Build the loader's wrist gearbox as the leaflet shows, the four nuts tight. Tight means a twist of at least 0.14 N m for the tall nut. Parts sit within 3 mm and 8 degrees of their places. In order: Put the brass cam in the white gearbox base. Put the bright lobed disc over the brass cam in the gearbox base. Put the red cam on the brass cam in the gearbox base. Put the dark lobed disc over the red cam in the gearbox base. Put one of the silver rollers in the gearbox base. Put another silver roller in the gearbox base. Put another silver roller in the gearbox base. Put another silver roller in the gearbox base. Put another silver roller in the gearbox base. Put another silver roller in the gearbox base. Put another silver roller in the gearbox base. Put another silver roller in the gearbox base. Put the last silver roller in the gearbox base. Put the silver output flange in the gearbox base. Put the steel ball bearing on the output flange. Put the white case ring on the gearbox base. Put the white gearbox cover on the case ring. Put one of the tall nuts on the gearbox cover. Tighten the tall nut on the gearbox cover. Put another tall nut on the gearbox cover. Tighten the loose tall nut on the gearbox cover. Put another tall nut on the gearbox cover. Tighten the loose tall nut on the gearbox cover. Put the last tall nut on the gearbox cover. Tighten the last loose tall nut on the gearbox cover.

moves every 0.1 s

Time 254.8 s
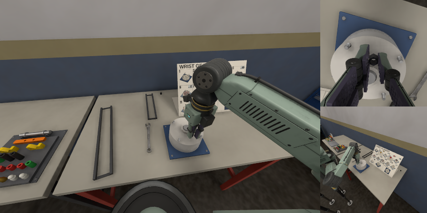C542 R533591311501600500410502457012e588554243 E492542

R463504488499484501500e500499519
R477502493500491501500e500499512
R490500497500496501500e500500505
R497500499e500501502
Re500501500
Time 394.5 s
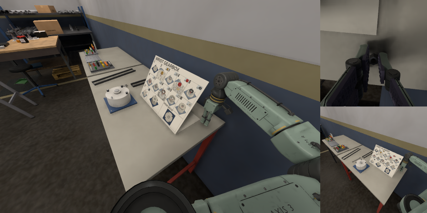C542 R568616350494600496579507560012e588564264 E492542

hold
R500499500
R500497500
R501491499
R502482497
R499474487501500499500
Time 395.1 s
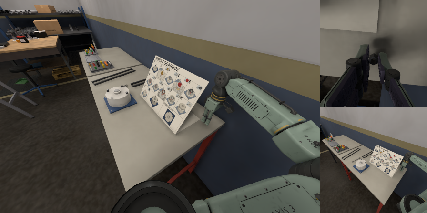C542 R568612349494600496579507560012e588562263 E492542

R492470473e500482474
R481472462501498498500
R471477459501494498500
R460483461501490498500e499491474
R453486465501486499500e498491483
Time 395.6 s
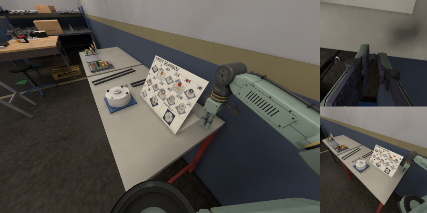C542 R557599332498600499575502566012e588555249 E492542

R448486473500480499500e498491497
R442487481500474500500e497493515
R440490488500469500500e497495527
R441493493500466500500e496497537
R442494497499464501500e494498545
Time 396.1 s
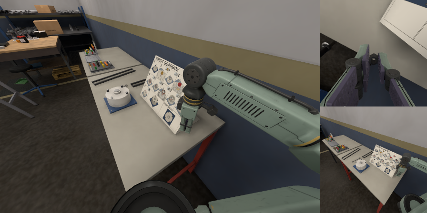C542 R528593322501600501537499593012e586551256 E492542

R445494502499464501500e490497550
R444494506500462501500e486498555
R442496509500460501500e479498561
R441498513500459501500e473501565
R443498518500459501500e466501564
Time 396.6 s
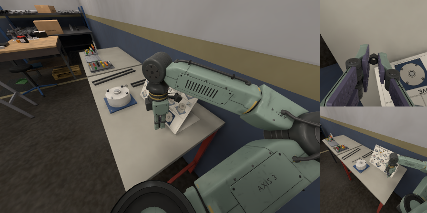C542 R499591326501600500470500595012e577550285 E492542

R444498522500459501500e462503561
R448497526500461501500e460504555
R452498529501461501500e459507549
R455498532501461501500e458509544
R455499534501461501500e457500535
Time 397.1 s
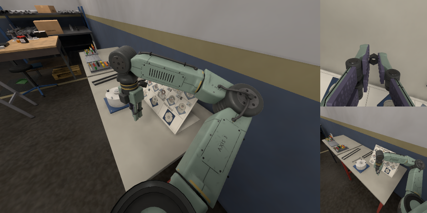C542 R473590339500600499415501553012e556552313 E492542

R453500537501461501500e454494530
R454501540501462500500e453497528
R457502542501463501500e453505527
R460501543501465501500e454508523
R461501543502467501500e452508520
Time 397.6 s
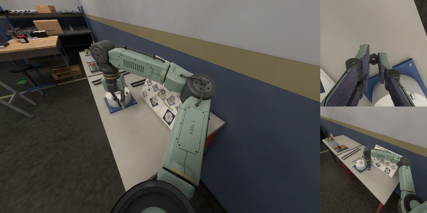C542 R452590356500600498400500495012e531552328 E492542

R460501544502470501500e449506517
R462503544502474501500e450505513
R468504540501479500500e453505509
R476503532502484500500e463503505
R484502522502490500500e475501502
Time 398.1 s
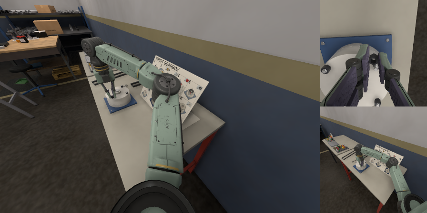C542 R432591378501600499415500447012e506555334 E492542

R491501513501495501500e486500501
R496500507
hold
R500500501501500500500
hold
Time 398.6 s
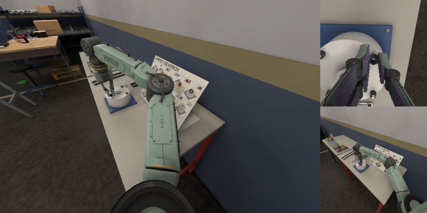C542 R429591382500600500418500443012e502555334 E492542

hold
R500501501
R499502502
R498503504
R498504503
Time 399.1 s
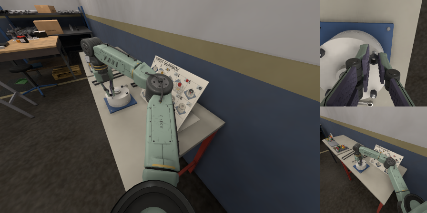C542 R429592383500600500417500444012e502555334 E492542

R499504501
R500504499
R500504499
R500505500
R500505501
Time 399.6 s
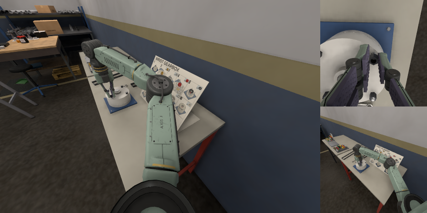C542 R429594383500600500418500443012e502556335 E492542

R500506501
R500505501
R500503501
hold
R501501501
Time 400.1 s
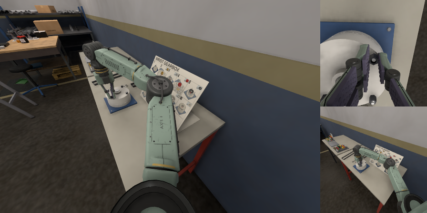C542 R429596383500600500418500443012e502558335 E492542

hold
R501500501
R501500501500511500500
R500500501500529500500e500497499
R500500501500546499500
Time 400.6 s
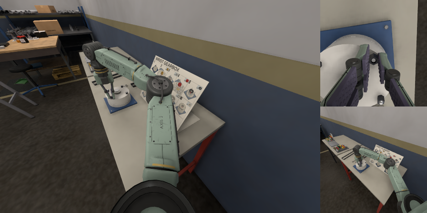C542 R428596383500600500406500466012e502557335 E492542

R500500501500556499500e498496499
R501500501500560499500e499495499
R501500501500561500500
R501500502500563500500e500494499
R502500502499563499500
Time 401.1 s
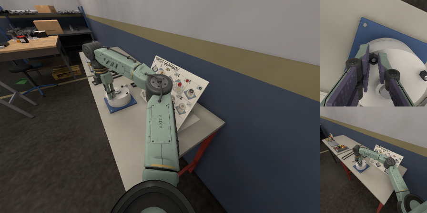C542 R428596383499600499425500566012e501555334 E492542

R502501502499561499500e500494498
R502500502500562499500
R503500501500563499500e502493498
R503500501500563499500
R503500501499562499500e501493498
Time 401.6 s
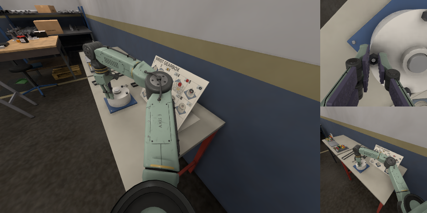C542 R428596384498600499524501597012e502553333 E492542

R502501500499563499500
R502501500499562499500e501492497
R502501499499562499500
R502500499499562499500e502491496
R502500498499562499500
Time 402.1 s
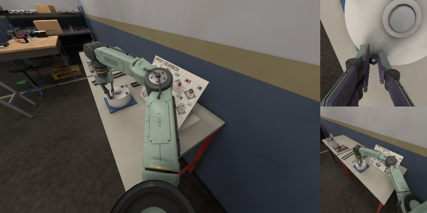C542 R428596384498600500597502523012e502549332 E492542

R502500498499562500500e501491497
R501500498499562500500
R501501498499561499500e499490496
R500501498499562499500e499497499
R500501498499562500500
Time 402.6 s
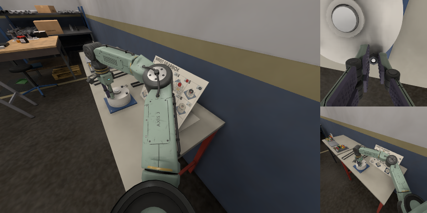C542 R429597384499600501565501424012e502546331 E492542

R500500499499562500500
R500500499500561500500
R499500499500560500500e497491496
R499500500500546500500
R499500500500522500500
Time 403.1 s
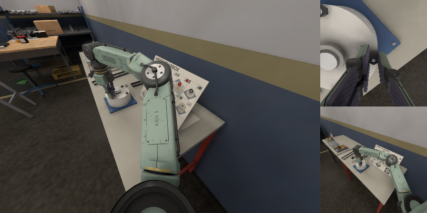C542 R429596383500600501476501403012e501543330 E492542

hold
hold
R499500501500496500515
R499500501500481500509
R499501500500463500500e501505502
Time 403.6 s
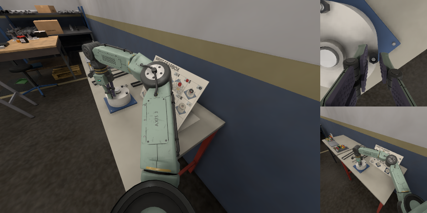C542 R428596383500600501491501400020e501543330 E492542

R500501499500449500500
R500500499500441500500e502507503
R499500499500437500500
R500500500500438500500e501507503
R500500499500437499500
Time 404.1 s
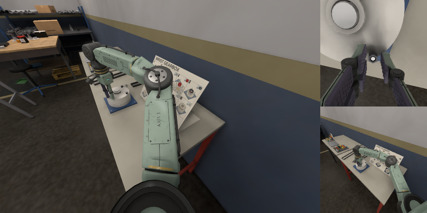C542 R428596383500600501575501434021e502547332 E492542

R501499499500437499500e501506502
R501500498500436500500
R503501499500437500500e504508503
R503501500500438500500
R503500501500438499500e502505501
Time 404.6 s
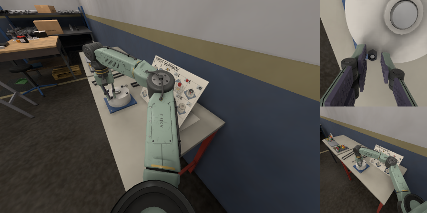C542 R429597383499600500587500549021e503552333 E492542

R503501501500437499500
R503501502500438500500e502504501
R502501502500438500500
R501500503500437500500
R499500503500438499500e496505501
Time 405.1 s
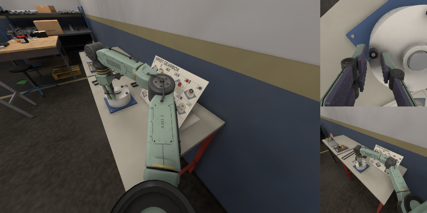C542 R430597384500600500505500600021e504555334 E492542

R499500503501438500500
R499500503500438500500e496503501
R499500503500438500500
R497500502500437499500e495502500
R496500500501438500500
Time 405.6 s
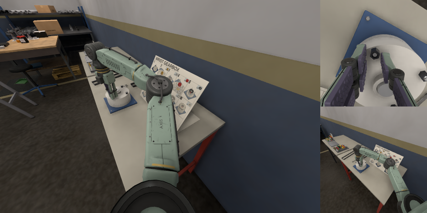C542 R429597385500600500408500539021e502557335 E492542

R496500500500438500500e495503501
R497500500500438500500e496502501
R496500499500437500500
R497500499500442500500e498502500
R498501499500462500500
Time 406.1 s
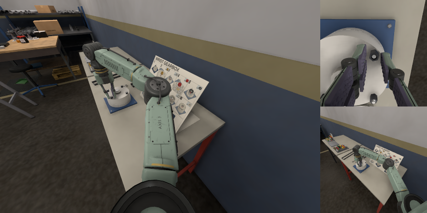C542 R428597384500600500421500438021e500559335 E492542

hold
hold
R500500500500500500500
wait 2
R501500501500519500479
R502499502500539500500
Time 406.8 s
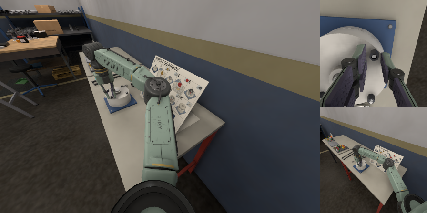C542 R428597385500600500415500448019e500559335 E492542

R503500502500553500500e502496499
R503500501500559500500
R504500501500563500500
R504500500500562500500e505496499
R504500499500562500500e505493499
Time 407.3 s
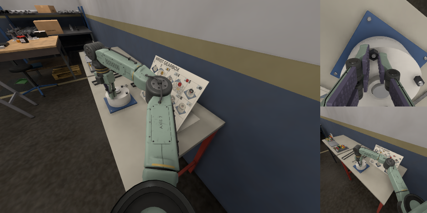C542 R429597385500600500413500549012e501558335 E492542

R503500499500562500500e504494499
R503500498500562500500
R502500498500562500500e503495499
R502500498500564500500
R501500498500562500500e502493498
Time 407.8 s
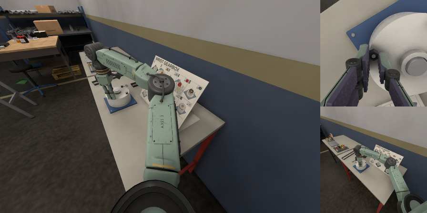C542 R430597383499600500505500600012e503555334 E492542

R500500498500564500500
R500500498500564500500e501492498
R499500499500564500500
R499500499500563500500e498492498
R498500500500564500500
